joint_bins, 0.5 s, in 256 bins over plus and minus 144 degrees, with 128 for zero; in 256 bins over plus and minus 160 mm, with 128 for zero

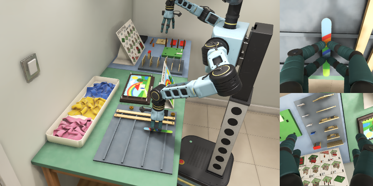R joints 91 47 -66 90 -89 115 133, 495 -252 321, 0 0 -100, 0 100 0, 112, tips 19 -66 131, 19 66 131, -19 66 131, -19 -66 131. L joints 75 117 -109 126 -105 60 -59, 232 466 34, 0 0 -100, 33 -95 0, 1, tips 19 9 129, 19 -9 129, -19 -9 129, -19 9 129. Torso joints 708. Base. Camera -69 1231 798, 39 -74 -56, -88 -48 2

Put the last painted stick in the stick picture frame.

128 128 128 128 128 128 128 255 128 128 128 128 128 128 128 128 128 128 128 128 130 129 128 129 128 130 127 0 128 124 126 128 134 125 128 134 125 128 123 125 129 128 128 128
